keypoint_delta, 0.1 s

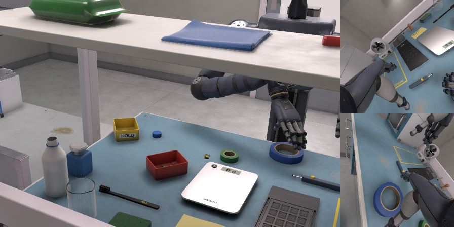R 413 593 1179, 1 100 -3, 30 -3 -95, 96, tips 15 -30 112, 21 124 112, 4 124 114, -13 125 110, -29 119 90. L 502 462 1007, 0 100 0, 46 0 89, 96, tips 15 12 123, 21 -106 124, 4 -106 125, -13 -107 122, -28 -104 102. Camera 656, 1 40 92, 100 -3 0

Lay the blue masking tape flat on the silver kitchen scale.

R500504501500501497500499497t500500500i500500500m500500500r500500500l500501499 L500500500
